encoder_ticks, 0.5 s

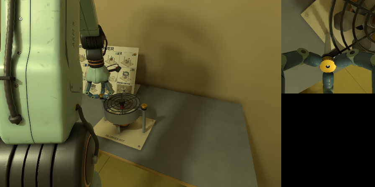R joints -28 17 117 -6 40 -171, 359 199 141, 0 0 -100, -92 -40 0, 22, tips 0 -20 131, 16 9 130, -16 9 129. Torso joints 280. Base. Camera -113 -190 526, 78 34 -53, 39 -92 0
1724,2238,3379,1983,2503,105,22,0,-20,131,16,9,130,-16,9,129,280,0,0,2048

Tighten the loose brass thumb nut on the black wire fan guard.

1725,2239,3378,1983,2505,506,3,0,-4,120,-5,-3,112,5,-3,112,280,0,0,2048
